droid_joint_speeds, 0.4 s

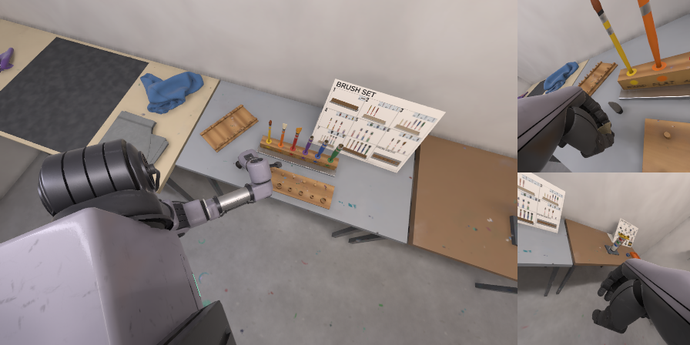R joints 6 17 135 15 -102 12, 440 -311 1120, 0 1 -100, 100 0 0, 24, tips 15 27 124, 22 66 125, 5 66 125, -11 40 66, -27 38 60. L joints -12 4 92 -34 -80 93, 325 399 836, 0 0 -100, -6 -100 0, 8, tips 15 -33 124, 21 -56 125, 5 -56 125, -11 -40 59, -27 -38 54. Torso joints 597. Base. Head 64 68. Camera 185 51 1684, 16 34 -93, 90 -44 0

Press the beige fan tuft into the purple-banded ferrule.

[0.00, 0.00, 0.00, 0.00, 0.00, 0.00, 0.75, 0.000, 0.000, 0.000, 0.000, 0.000, 0.000, 0.000, 0.000, 0.000, 0.000, 0.000, 0.000, 0.000, 0.000, 0.000, 0.13, -0.11, 0.23, -0.07, -0.17, -0.37, 1.00, 0.000, 0.000, 0.000, 0.000, 0.000, 0.000, 0.000, 0.000, 0.000, 0.000, -0.002, -0.004, -0.001, -0.004, -0.007, 0.000, 0.000, 0.000, 0.000, 0.00, 0.00]
